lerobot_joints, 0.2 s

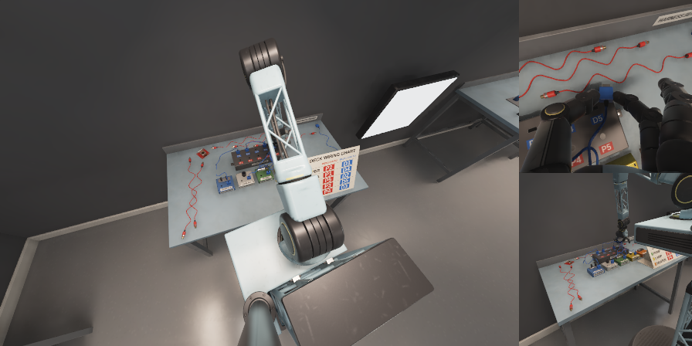R joints 4 58 -18 109 -6 -19 113, 758 -280 968, 48 -31 -82, -46 -89 7, 19, tips 0 -21 176, 30 97 175, 0 22 178, -30 97 176. Torso joints 751. Camera 4 177 1888, 49 -21 -85, -40 -92 0
{"j1.pos": 4.3, "j2.pos": 58.5, "j3.pos": -17.8, "j4.pos": 109.0, "j5.pos": -6.3, "j6.pos": -19.3, "j7.pos": 113.2, "grip.pos": 13, "thumb_x.pos": 0.0, "thumb_y.pos": -21.2, "thumb_z.pos": 175.5, "index_x.pos": 30.3, "index_y.pos": 97.3, "index_z.pos": 175.4, "middle_x.pos": 0.0, "middle_y.pos": 21.5, "middle_z.pos": 178.1, "ring_x.pos": -30.3, "ring_y.pos": 96.9, "ring_z.pos": 175.5, "t1.pos": 750.9}

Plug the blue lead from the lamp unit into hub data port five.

{"j1.pos": 9.1, "j2.pos": 56.1, "j3.pos": -12.6, "j4.pos": 105.5, "j5.pos": -12.0, "j6.pos": -6.9, "j7.pos": 111.9, "grip.pos": 3, "thumb_x.pos": 0.0, "thumb_y.pos": -0.6, "thumb_z.pos": 166.6, "index_x.pos": 30.3, "index_y.pos": 94.3, "index_z.pos": 176.4, "middle_x.pos": 0.0, "middle_y.pos": -11.5, "middle_z.pos": 162.2, "ring_x.pos": -30.3, "ring_y.pos": 94.3, "ring_z.pos": 176.7, "t1.pos": 750.9}
